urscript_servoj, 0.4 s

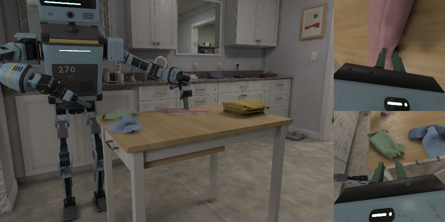R joints 102 38 -105 108 114 -20 130, 437 10 844, 0 85 -53, 100 0 0, 30. L joints 18 66 6 86 81 -61 59, 464 585 782, 44 -16 -88, -83 30 -47, 20. Torso joints 406. Base. Camera 1630 -150 1017, -87 45 -18, 46 89 -1
servoj([1.7888, 0.6694, -1.8328, 1.8865, 1.9883, -0.3426, 2.2754]) # right
rq_move(186) # right
servoj([0.3133, 1.1507, 0.1109, 1.4958, 1.4067, -1.0596, 1.0342]) # left
rq_move(209) # left
set_torso([0.406])
set_base([0.000, 0.000, 0.0000])

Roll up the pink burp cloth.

servoj([0.3561, 1.1404, 0.0758, 1.4797, 1.3949, -1.0624, 1.0343]) # left
rq_move(232) # left
